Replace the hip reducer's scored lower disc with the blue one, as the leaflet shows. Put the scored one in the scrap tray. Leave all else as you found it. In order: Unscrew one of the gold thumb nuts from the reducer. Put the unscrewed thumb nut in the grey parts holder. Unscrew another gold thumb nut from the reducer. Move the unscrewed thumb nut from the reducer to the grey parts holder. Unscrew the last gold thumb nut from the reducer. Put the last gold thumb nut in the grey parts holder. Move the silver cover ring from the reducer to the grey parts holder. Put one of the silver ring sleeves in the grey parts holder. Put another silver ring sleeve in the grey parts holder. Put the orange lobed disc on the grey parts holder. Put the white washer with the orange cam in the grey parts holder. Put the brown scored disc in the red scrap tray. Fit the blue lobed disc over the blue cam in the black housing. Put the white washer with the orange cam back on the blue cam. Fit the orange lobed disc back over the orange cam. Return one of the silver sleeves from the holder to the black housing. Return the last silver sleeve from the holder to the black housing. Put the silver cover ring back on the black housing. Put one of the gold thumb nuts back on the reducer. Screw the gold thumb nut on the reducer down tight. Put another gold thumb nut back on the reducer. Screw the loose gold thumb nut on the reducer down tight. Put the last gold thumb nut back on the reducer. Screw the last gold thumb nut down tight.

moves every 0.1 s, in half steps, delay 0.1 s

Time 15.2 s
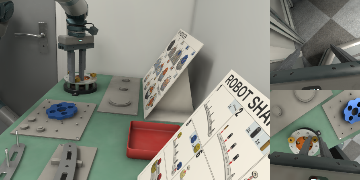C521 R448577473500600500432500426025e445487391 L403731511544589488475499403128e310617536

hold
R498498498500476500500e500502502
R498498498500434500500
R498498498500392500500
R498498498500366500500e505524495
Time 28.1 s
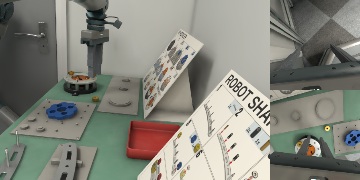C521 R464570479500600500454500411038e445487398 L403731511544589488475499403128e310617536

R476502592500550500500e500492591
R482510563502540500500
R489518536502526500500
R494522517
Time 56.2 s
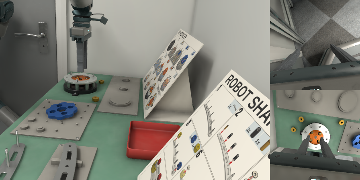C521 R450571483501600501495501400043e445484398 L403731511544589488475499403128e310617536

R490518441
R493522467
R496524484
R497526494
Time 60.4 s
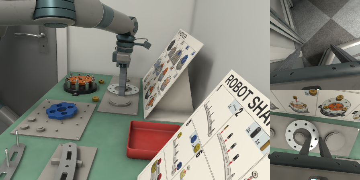C521 R494589475500600500495500400031e449505404 L403731511544589488475499403128e310617536

hold
hold
R498498498
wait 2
R498486498
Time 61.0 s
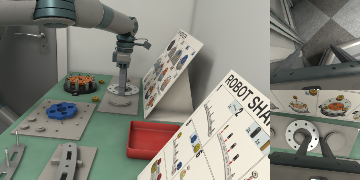C521 R494589475500600500495500400042e449505405 L403731511544589488475499403128e310617536

R496472499
R488458502502504500500
R475450506500506500500
R453448511500510500500
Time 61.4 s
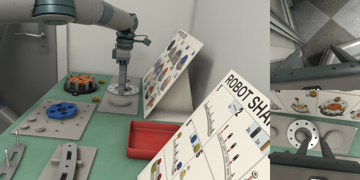C521 R492584476500600500494500400042e449502404 L403731511544589488475499403128e310617536

R431448516500512500484
R408450523500514500500e488446486
R391454527500516500500
R391462527500516500500
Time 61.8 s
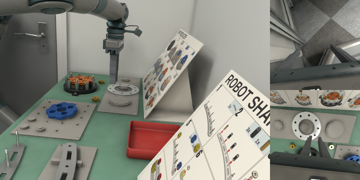C521 R480576479501600500487500401026e447493402 L403731511544589488475499403128e310617536

R402474524500514502500
R426490518500512502500
R447504513500510502500
R467524509
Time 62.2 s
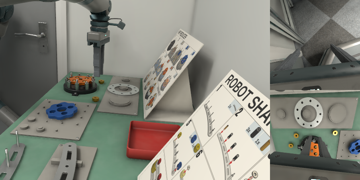C521 R466573483501600500479500402026e446489402 L403731511544589488475499403128e310617536

R482542502
R492552501
R496552499
R498540498
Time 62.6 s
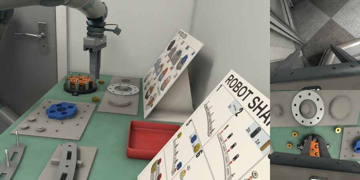C521 R464580483500600500478500402026e447493403 L403731511544589488475499403128e310617536

R498526498
R498512500
R498504500
hold
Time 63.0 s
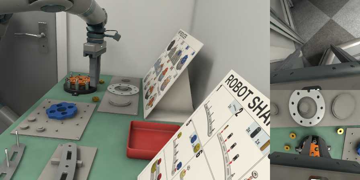C521 R464584483500600500478500402026e448495403 L403731511544589488475499403128e310617536

hold
hold
R498498498500500500474
hold
hold
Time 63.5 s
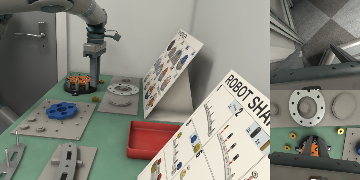C521 R464584483500600500478500402015e448495403 L403731511544589488475499403128e310617536

hold
R498494498
R498486498
R498472498e496482501
R498458498e494472499
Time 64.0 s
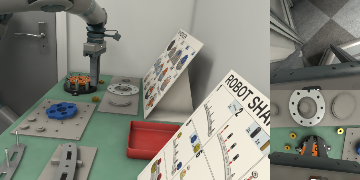C521 R464583483500600500478500402015e447494403 L403731511544589488475499403128e310617536

R498444498
R498436498
R501438492
R507452481
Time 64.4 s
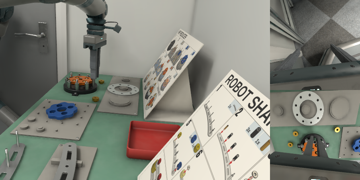C521 R464574483500600500478500402015e446488402 L403731511544589488475499403128e310617536

R517472461
R528494440
R531516429
R527540436
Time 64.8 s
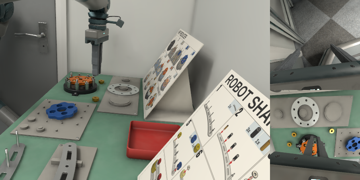C521 R468571475500600500478500402015e445488395 L403731511544589488475499403128e310617536

R518558455
R509570477e506536485
R503568490
R500560498
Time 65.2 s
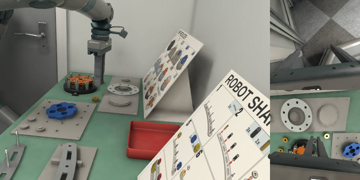C521 R471582470500600500478500402015e446494391 L403731511544589488475499403128e310617536

R498544498
R498528500
R498516500
hold
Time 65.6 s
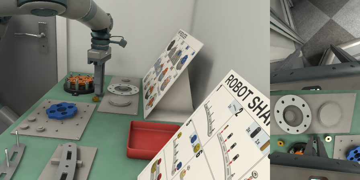C521 R471588470500600500478500402015e447497392 L403731511544589488475499403128e310617536

R498502498500500500511
R498498498
hold
hold
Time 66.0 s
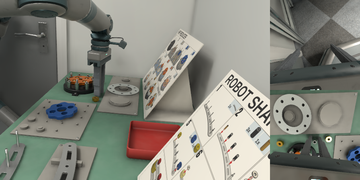C521 R471588470500600500478500402026e447497391 L403731511544589488475499403128e310617536

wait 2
R498484500
R498470500
R498452500
R498440498
R498434498
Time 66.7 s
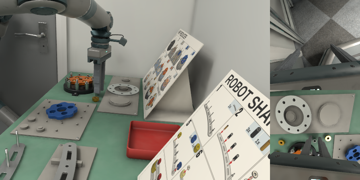C521 R471583470500600500478500402026e446494391 L403731511544589488475499403128e310617536

R496432499
R486442504500496500500
R469452512500490500500
R442466522500482500500e493470511
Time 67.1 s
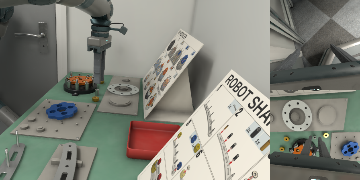C521 R470573470500600500479500402026e445489390 L403731511544589488475499403128e310617536

R414476534500476500500
R383484546500472500500
R362492555500468500500
R362502553500468500500
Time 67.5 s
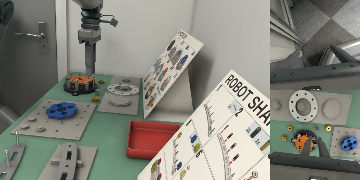C521 R456570476500600500492500400026e444484394 L403731511544589488475499403128e310617536

R375508547500470502500e501490552
R404518535500474502500
R431528526500480502500
R459540514
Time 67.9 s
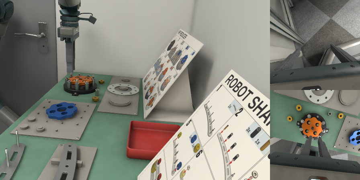C521 R437571483501600500508500400026e444483402 L403731511544589488475499403128e310617536

R479550507
R492552501
R496552499500498500500
R498540498
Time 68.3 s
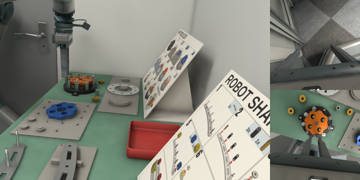C521 R434579485500600500512500401026e446488405 L403731511544589488475499403128e310617536

R498528498
hold
hold
hold
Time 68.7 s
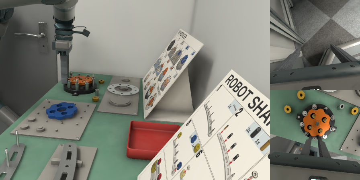C521 R434584485500600500513500401026e447491405 L403731511544589488475499403128e310617536

hold
R498498498500500500474
hold
hold
hold
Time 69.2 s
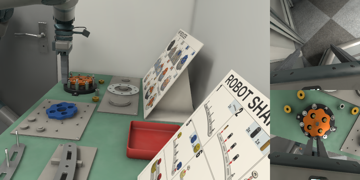C521 R433584485500600500513500401015e447491405 L403731511544589488475499403128e310617536

R498494500
R498488500
R498474500
R498458498e491470495
R500444498
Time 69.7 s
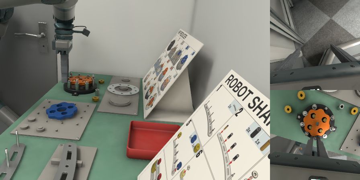C521 R433582485500600500513500401015e446489405 L403731511544589488475499403128e310617536

R498436498
R503436494
R510444484
R524458466
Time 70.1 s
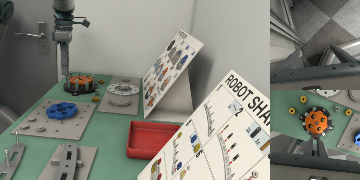C521 R434572484500600500513500401015e444483403 L403731511544589488475499403128e310617536

R539472448
R558484423
R575496403e490512398
R580508394e488520397
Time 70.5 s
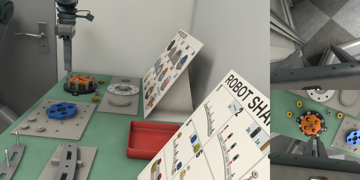C521 R441568476500600500513500401015e443483391 L403731511544589488475499403128e310617536

R577520401e489528407
R561536417e492534428
R546550439e497536450
R529562462
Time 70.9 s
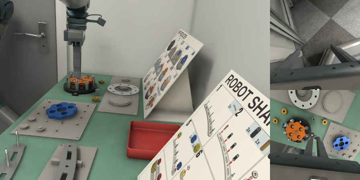C521 R453572460500600500513500401015e442488377 L403731511544589488475499403128e310617536

R515570480
R505568493
R500560498
R498544500
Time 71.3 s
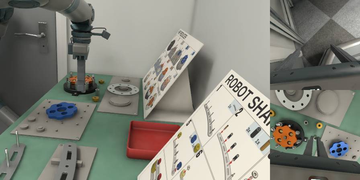C521 R456583457500600500513500401015e443495376 L403731511544589488475499403128e310617536

R498528500
R498516500
hold
R498502500500500500511
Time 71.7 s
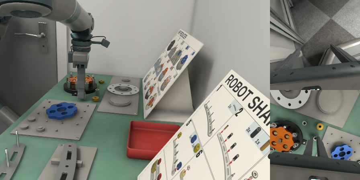C521 R456588457500600500513500401015e444497376 L403731511544589488475499403128e310617536

hold
hold
hold
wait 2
R498484500
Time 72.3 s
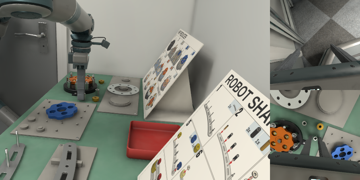C521 R456588457500600500513500401026e444498376 L403731511544589488475499403128e310617536

R498468500
R498450498
R496440499e489460493
R498434500
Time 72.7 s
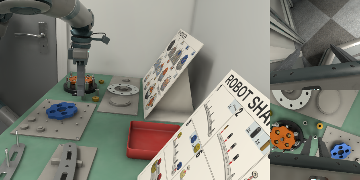C521 R456582457500600500513500401026e443494376 L403731511544589488475499403128e310617536

R498434502500504500500
R497444508500520500500
R494458517500542500500
R491472536500570500500
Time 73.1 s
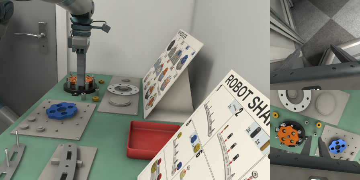C521 R456573458500600500503500400026e441488376 L403731511544589488475499403128e310617536

R487482552500592500540e505470554
R482492573500610500540e506464576
R480498588500622500540e507464592
R477504596500630500540e506466602
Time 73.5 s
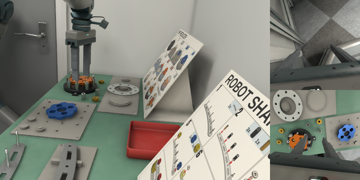C521 R454571468500600500449500414071e442482387 L403731511544589488475499403128e310617536

R477506598502632500535e502470605
R478508590502628498500
R480510575502618498500
R486508557502600498500
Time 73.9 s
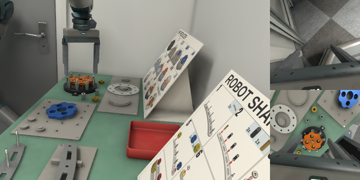C521 R450572483500600500405500468106e442477404 L403731511544589488475499403128e310617536

R489508540502580500500
R493504523502552500500
hold
hold
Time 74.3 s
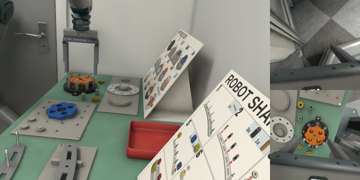C521 R449574488500600500400500504106e441475410 L403731511544589488475499403128e310617536

R498498498500502500500
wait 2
R498506498
R498514498
R498526498
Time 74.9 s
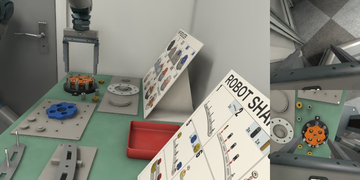C521 R449574488500600500400500505106e442476410 L403731511544589488475499403128e310617536

R500534500e505514509
R498532500e505514509
R498524500
R498514498
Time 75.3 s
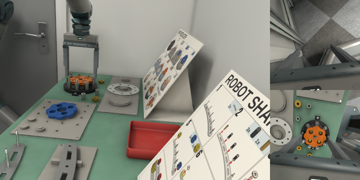C521 R449579489500600500400500505106e442478411 L403731511544589488475499403128e310617536

hold
hold
hold
hold
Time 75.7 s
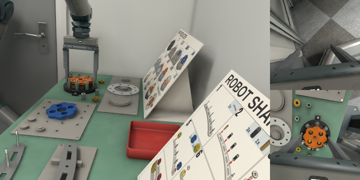C521 R449581488500600500400500505106e443479411 L403731511544589488475499403128e310617536

R498502498
R498508498
hold
R498506498
hold
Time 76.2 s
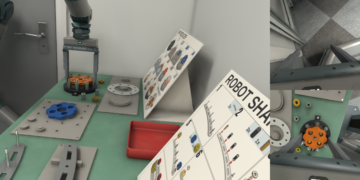C521 R449582488500600500400500505106e443479411 L403731511544589488475499403128e310617536

hold
R500500500
hold
hold
R498498498
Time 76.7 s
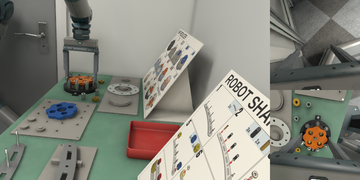C521 R449582488500600500400500505106e443480412 L403731511544589488475499403128e310617536

R498498498500500500460
R498498498500500500460
R498498498500500500460
R498498498500500500490
R498494498500500500490
R498486498500500500490
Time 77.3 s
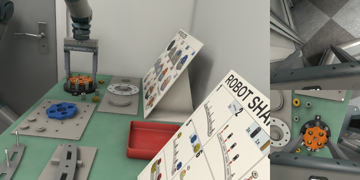C521 R449582488500600500400500505098e443480412 L403731511544589488475499403128e310617536

R498476498
R498464498
R498458498
R498454498
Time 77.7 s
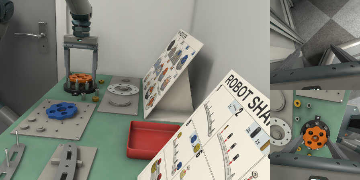C521 R449578488500600500400500505098e442477411 L403731511544589488475499403128e310617536

R505458495
R516464486
R534472471
R558480454
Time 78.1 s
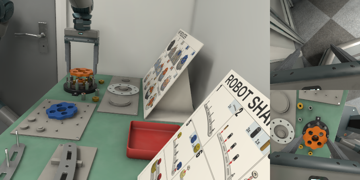C521 R452572487500600500400500505098e441475408 L403731511544589488475499403128e310617536

R583488432
R609496414e507524432
R625504400e506530428
R633512393e509540434
